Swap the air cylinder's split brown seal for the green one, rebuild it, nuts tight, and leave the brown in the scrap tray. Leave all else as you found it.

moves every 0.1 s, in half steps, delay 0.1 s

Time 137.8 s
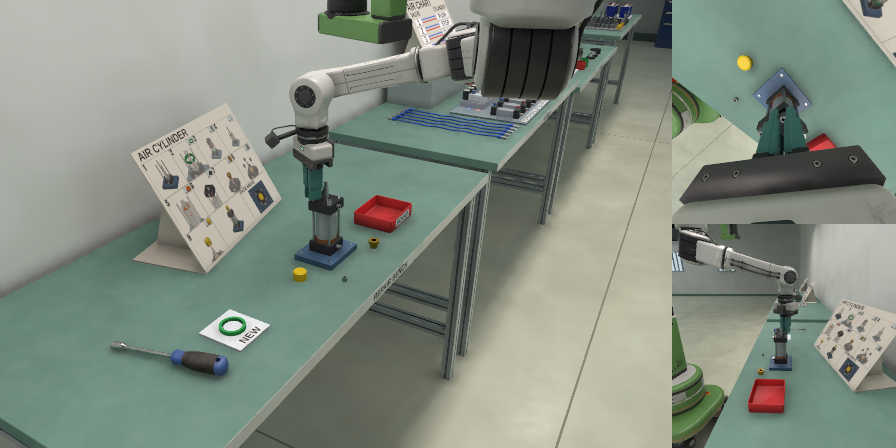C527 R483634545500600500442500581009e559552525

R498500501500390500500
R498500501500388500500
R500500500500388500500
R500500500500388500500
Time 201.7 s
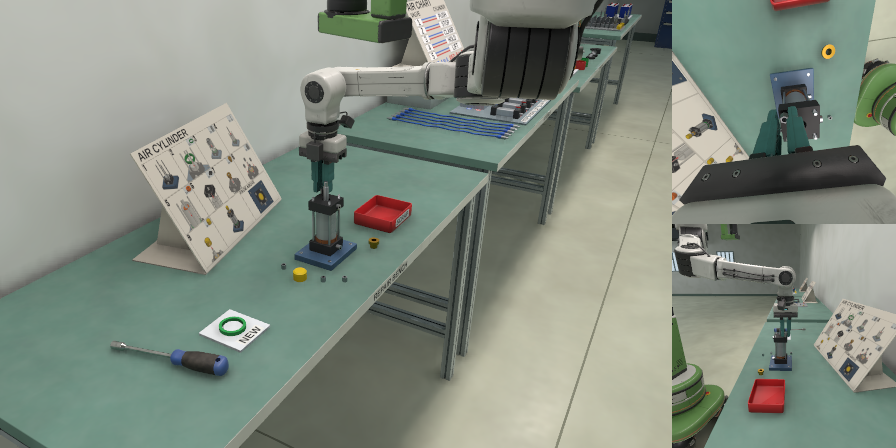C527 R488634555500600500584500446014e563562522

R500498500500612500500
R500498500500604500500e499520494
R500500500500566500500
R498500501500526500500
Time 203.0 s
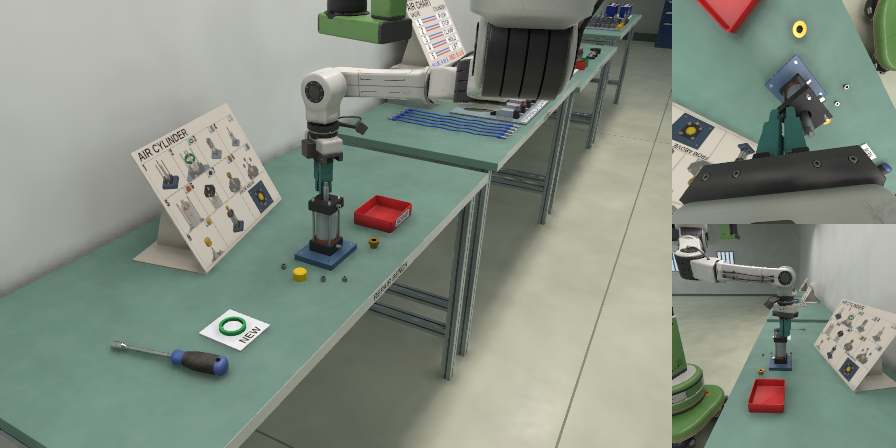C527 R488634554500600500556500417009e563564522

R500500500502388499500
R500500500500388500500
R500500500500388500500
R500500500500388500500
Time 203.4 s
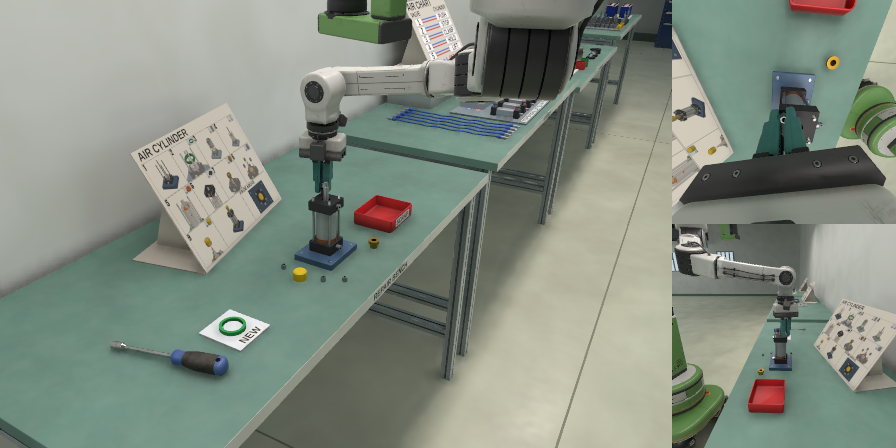C527 R488634555500600500600500494009e562560523

R500500500500388500500
R502500499500390500500
R502500499500390500500e503496501
R502500499500388500500
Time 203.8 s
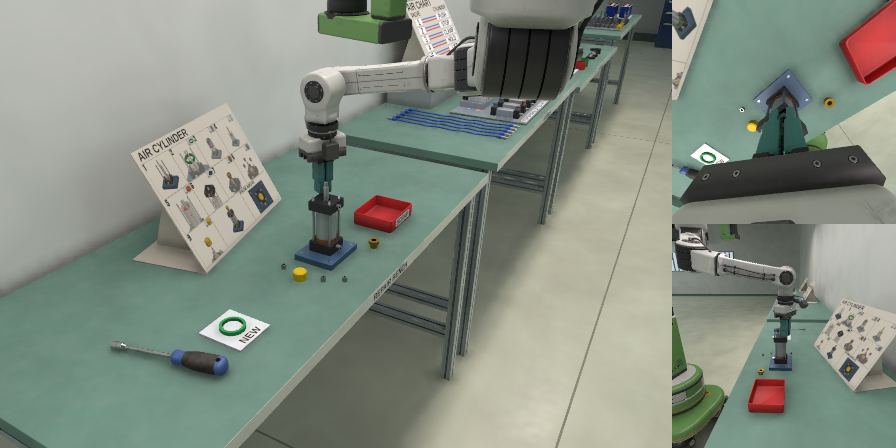C527 R488634555500600500580500560009e562558524

R502500499500388500500
R502500499500388500500
R502500499500388500500
R503500501500388500500
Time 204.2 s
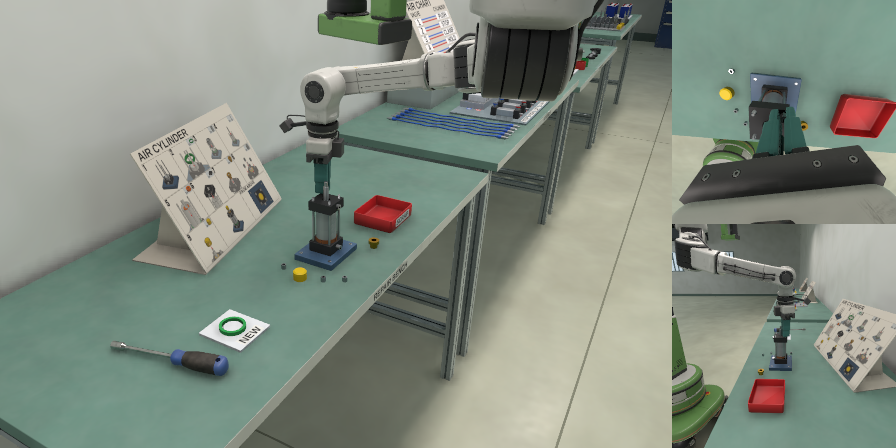C527 R487634554500600500513500599009e562556524

R503500501500388500500
R503500501502388499500
R501500502502388499500
R501500502502388499500
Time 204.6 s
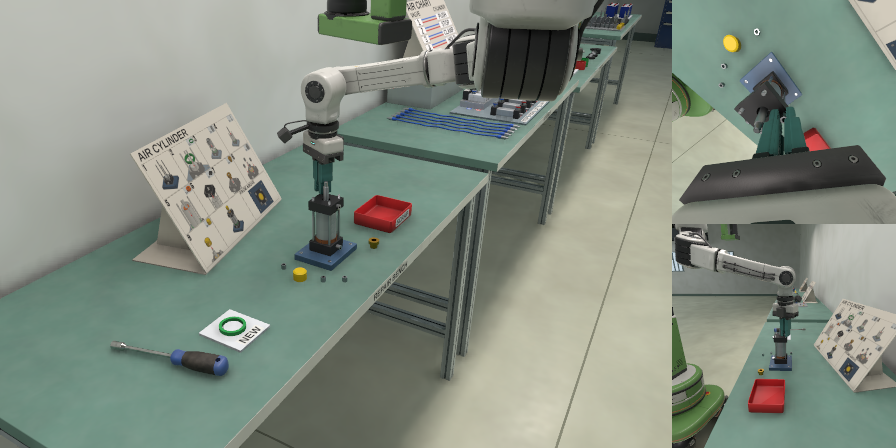C527 R488634554499600500437500578009e562554525

R501500502502390499500e500498500
R501500502502390499500
R501500502500388500500
R501500502500388500500
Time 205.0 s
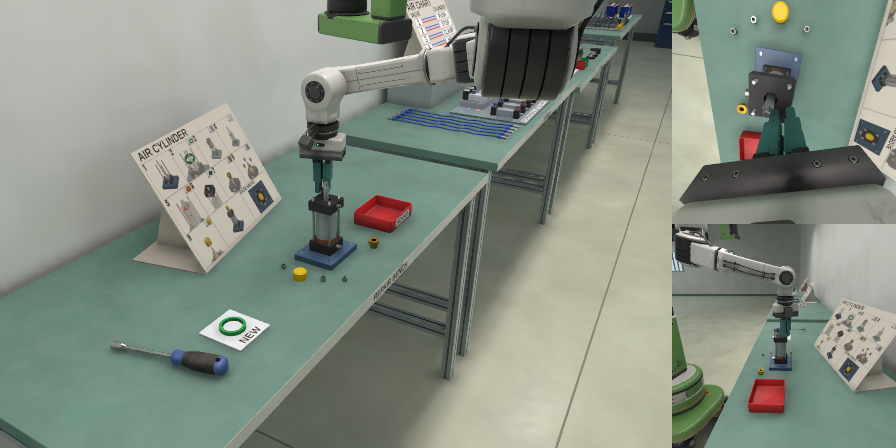C527 R488634554500600500400500499009e562553525

R501500502502396499510
R501500502502432499505
hold
hold
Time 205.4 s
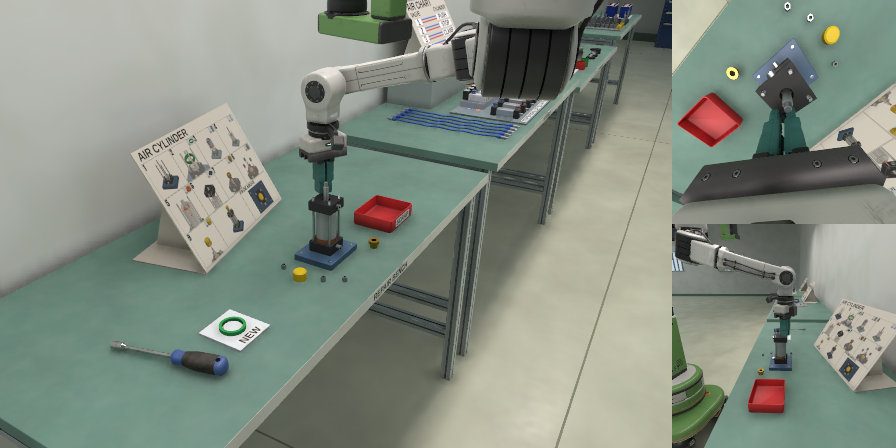C527 R488634554500600500417500444009e561552525

hold
R498500501500500500500
R497498499500506500500
R499498498500542500500
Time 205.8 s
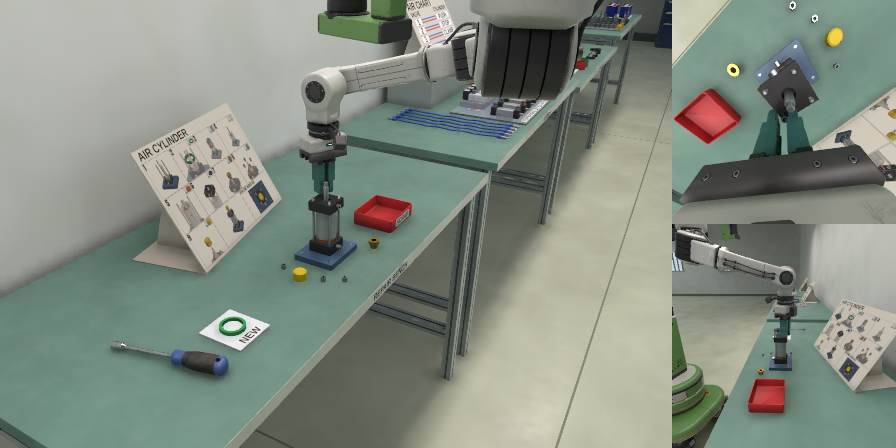C527 R488634555500600500418500442014e561552525

R500498500500582500500
R500500500500602500500e503512496
R500500500500606500500
R502500499500606500500
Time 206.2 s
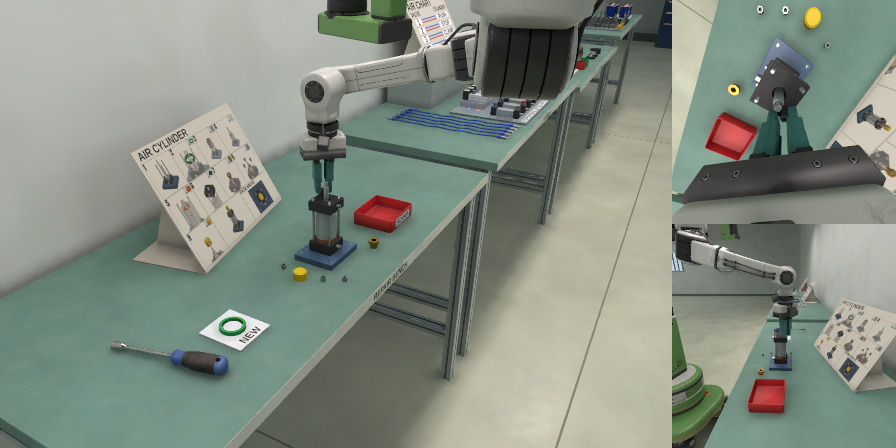C527 R488634555500600500401500486014e561553525

R502500499500606500500
R500500500500604500500
R500498500500604500500
R500498500500606500500
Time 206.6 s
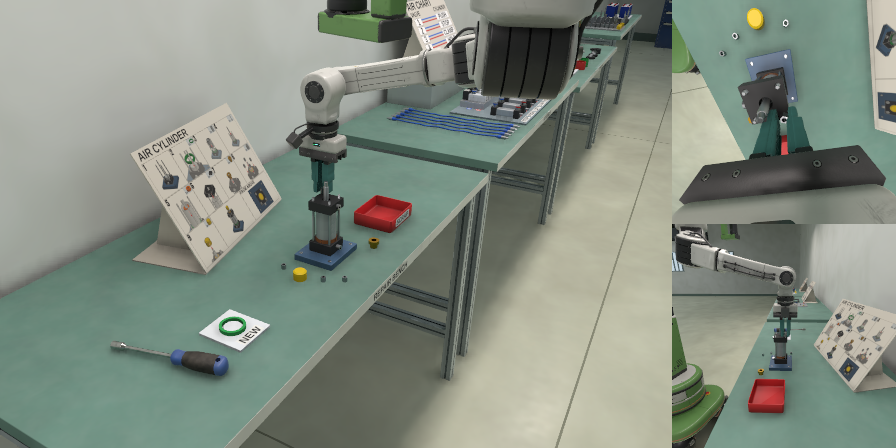C527 R488634554500600500419500558014e562554525

R500500500500606500500
R500500500500606500500
R500500500500606500500e507510496
R502498499500606500500
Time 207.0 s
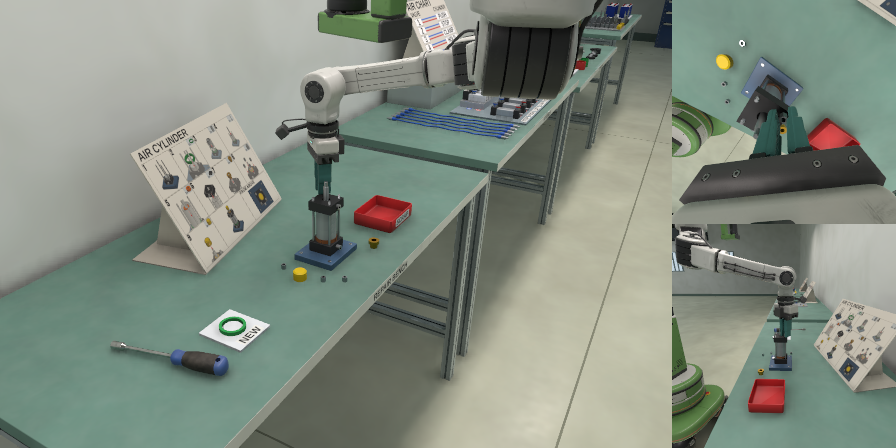C527 R488634555500600499482501598014e562555524

R502500499500606500500
R500498500502606499500
R500500500502606499500e500516496
R499498498500604500500
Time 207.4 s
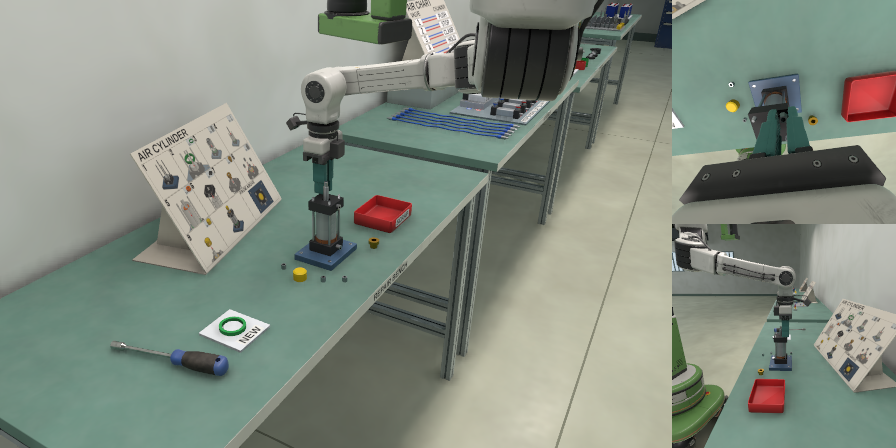C527 R488634555500600500555500584014e562557524

R500500500500604500500
R500500500500606500500
R500500500500606500486
R502498499500606500500
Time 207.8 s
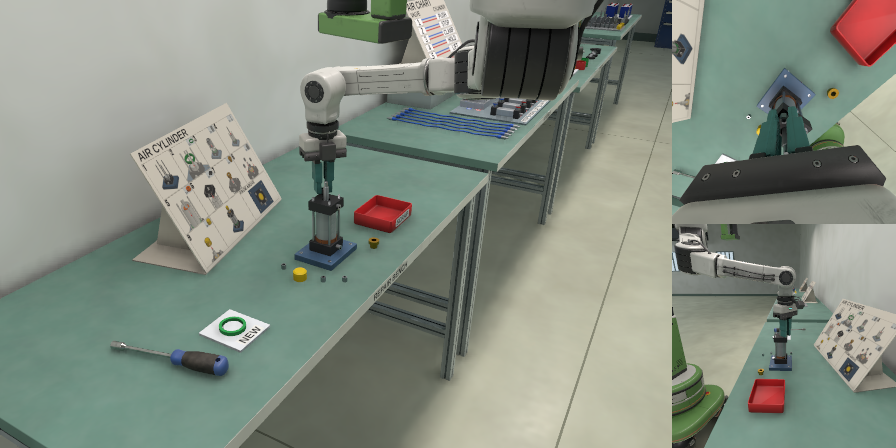C527 R488634555500600500599500514014e563560523

R499500498500598500500
R500500500500564500500
hold
hold
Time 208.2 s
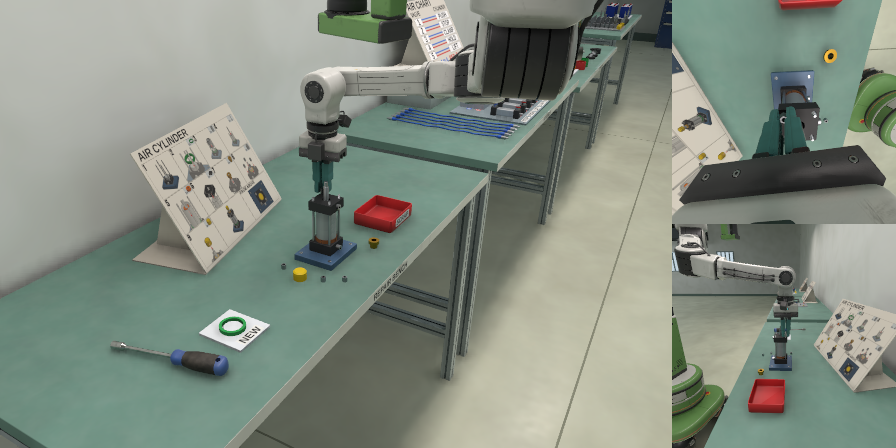C527 R488634554500600500592500460009e563562522

hold
hold
hold
R500498500500456500500
R500498500502414499500
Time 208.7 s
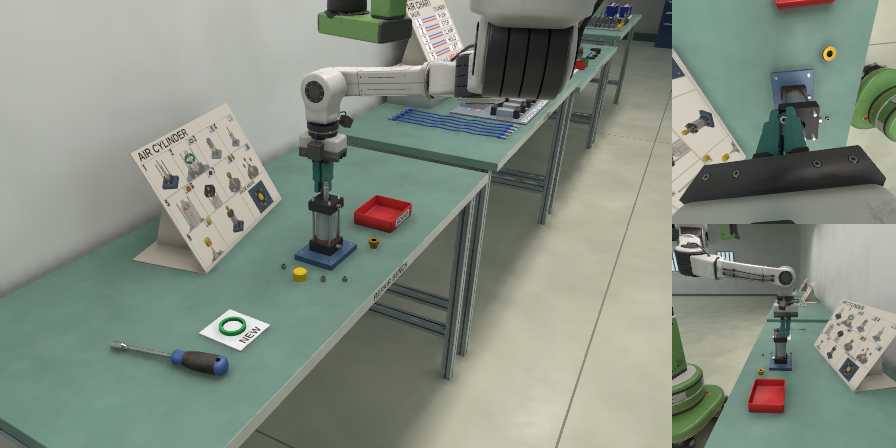C527 R488634554500600500592500461009e563562522

R500498500502394499500
R500498500500392500500
R500498500500390500500
R500498500500390500500
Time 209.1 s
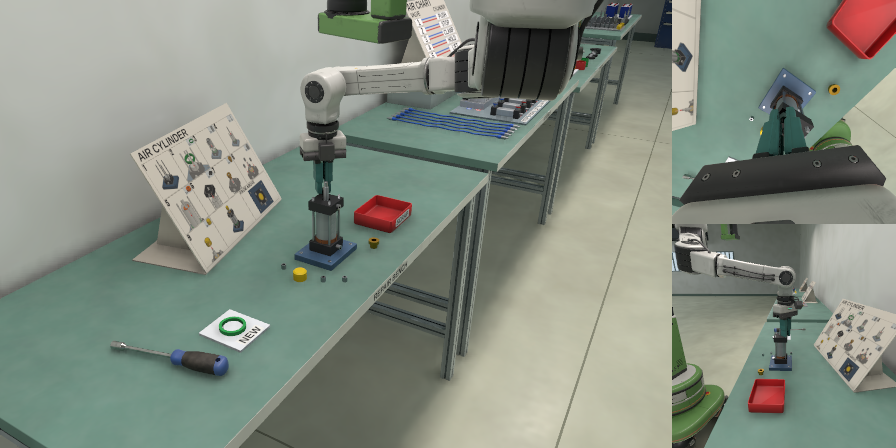C527 R488634554500600500590500544009e562558523

R500498500500392500500
R500496500500392500500e503494501
R500496500500392500500
R500496500500392500500
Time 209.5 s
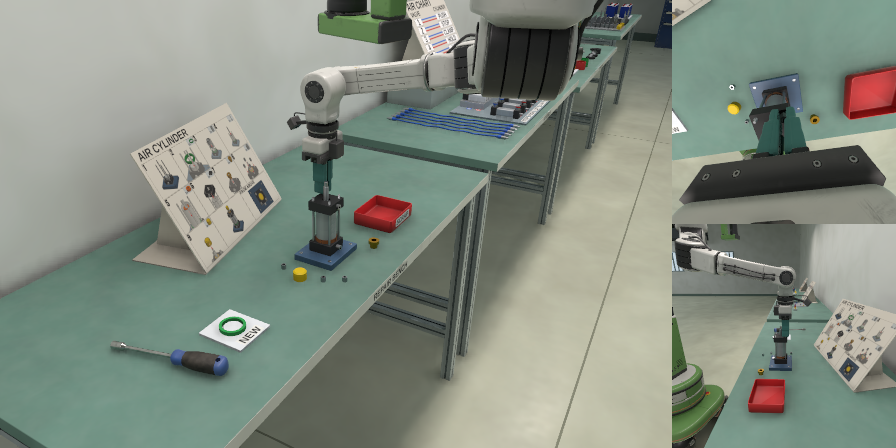C527 R488634554500600500542500591009e562557524

R500496500500390500500
R501496502500390500500
R501496502500392500500
R501494502500392500500
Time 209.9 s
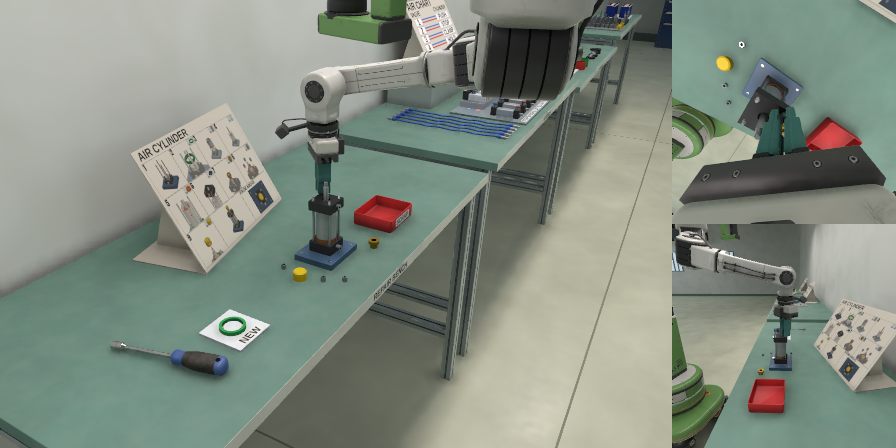C527 R488634554500600499465500594009e562555524

R500494500502390499500
R500494500502390499500
R501494502500392500500e504494500
R501494502500392500500
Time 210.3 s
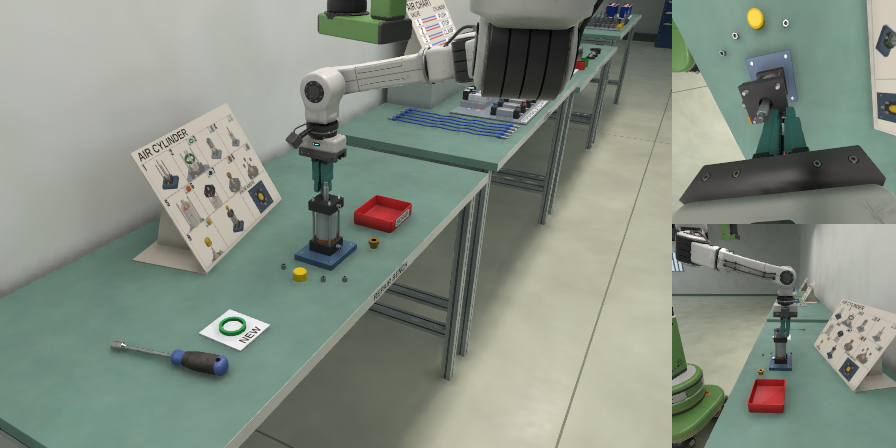C527 R488634554500600500409500542009e561553525

R501494502500392500500
R500494500500398500500
R500494500500434500500
R500500500500474500500
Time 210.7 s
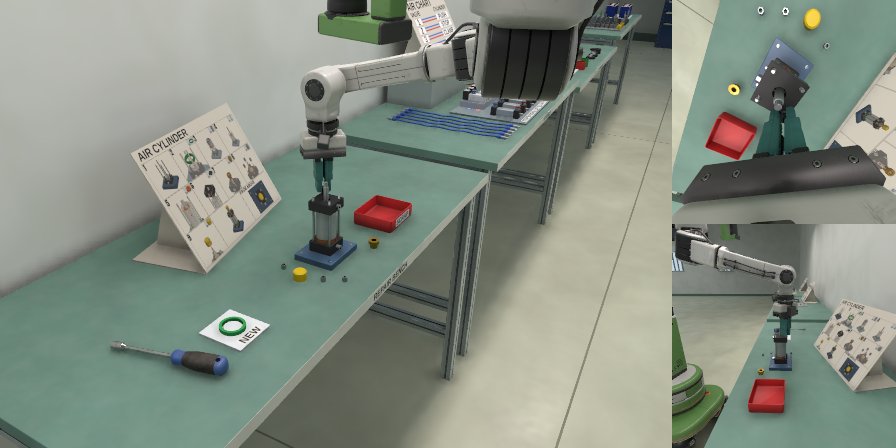C527 R488633554500600500404500470009e561552525

hold
hold
hold
R500484500
R500464500
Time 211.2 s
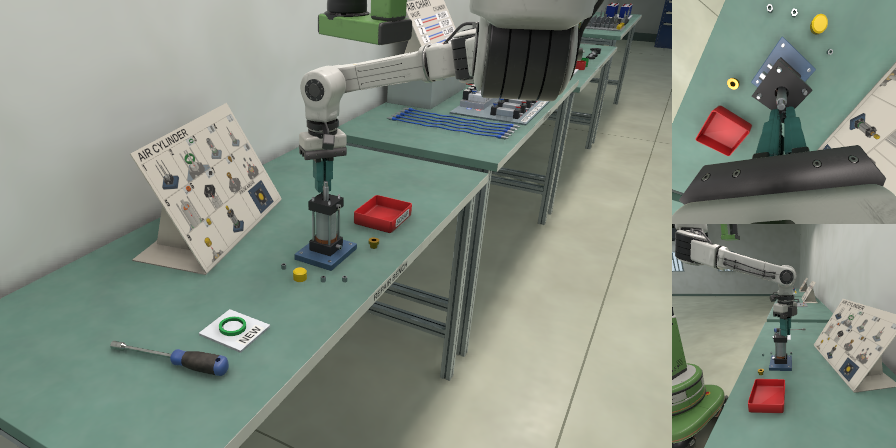C527 R488633555500600500406500466009e562551525

R499434498
R498420496500504500500
R487432489500518500500
R475468479500534500500
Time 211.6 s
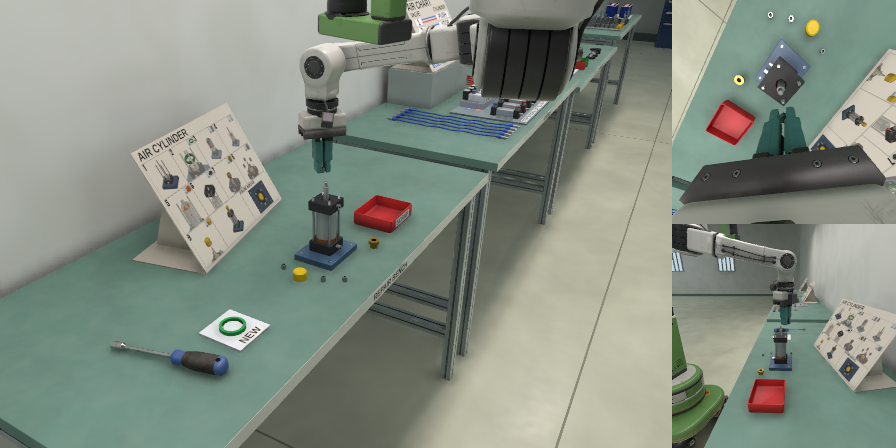C527 R487619554500600500404500471009e563543526

R461516469500548500500e469518501
R453554464500560500500
R448576458500566500500
R446582458500568500500
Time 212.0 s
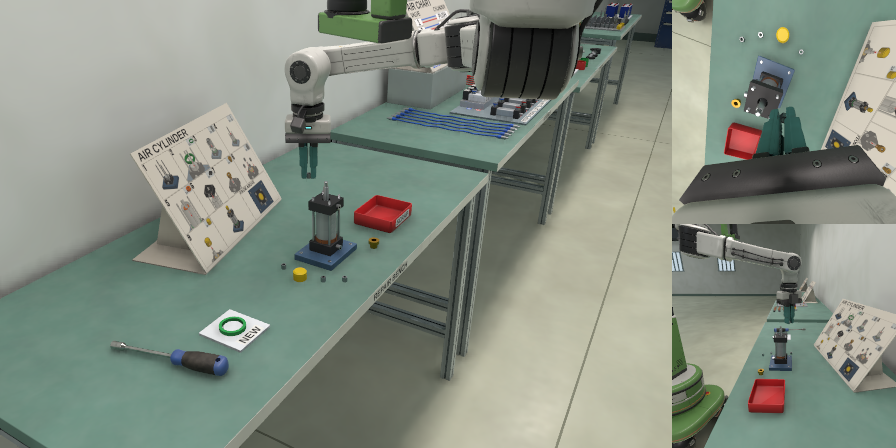C527 R479625548500600500400500505009e558547526

R446582458500566500500
R448584458500566500500
R448582458501568502500
R448582458501568502500
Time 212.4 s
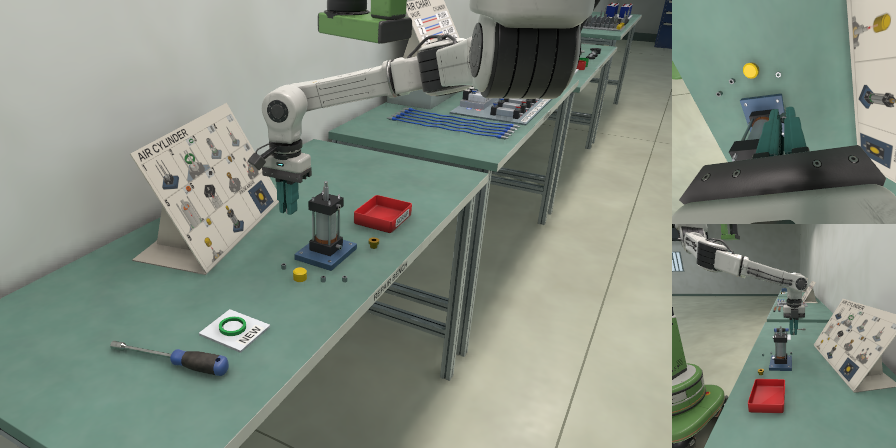C527 R468643539501600499414501551009e546557524

R450584461501564502500
R453586464501558502500
R468582474500542500500
R483574484502524499500
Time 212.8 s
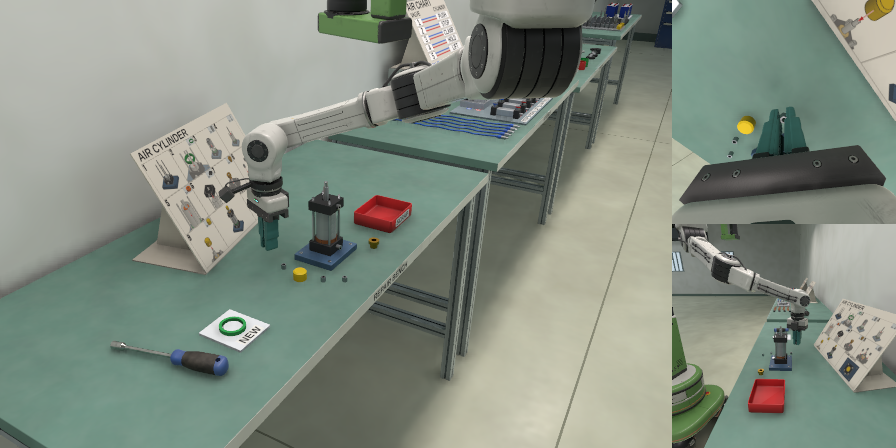C527 R457663530500600499446501584009e532571517

R494554494
R499534498501502502500
R501514502
hold
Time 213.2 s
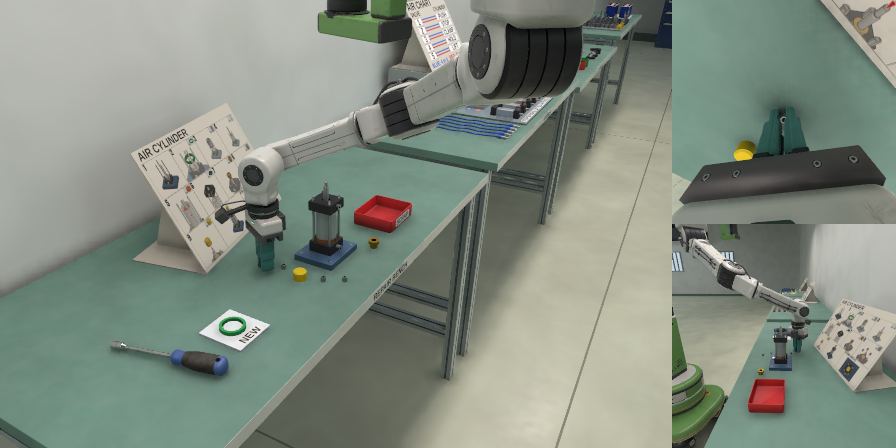C527 R457671530500600500450500586009e529575514

hold
R499502498500500500510
R499502498500500500509
hold
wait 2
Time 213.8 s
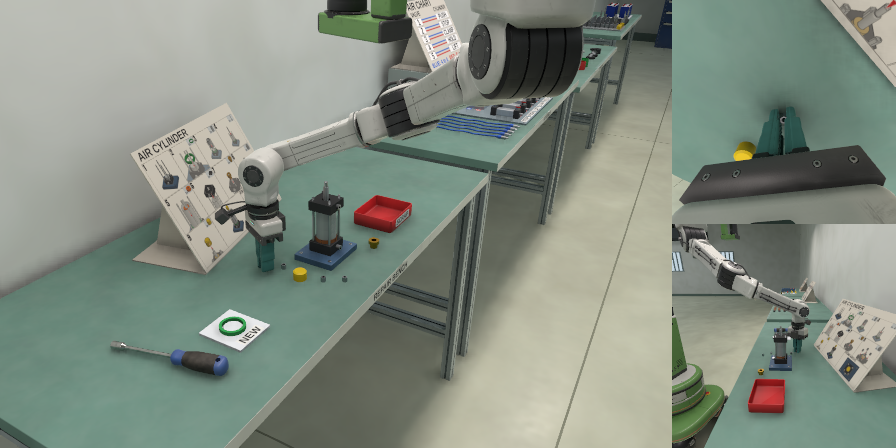C527 R456671530500600500450500587018e529575514

hold
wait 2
R501478502
R503454501
R509424504500506500500e531466524
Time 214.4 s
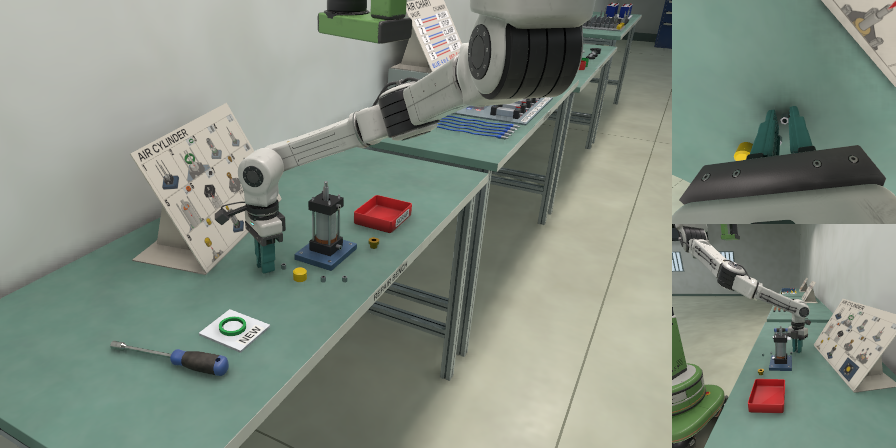C527 R456670529500600500450500586018e529575514

R516404509500516500540e540458528
R532398517500528500540
R544402524500540500540
R556410529499550498540
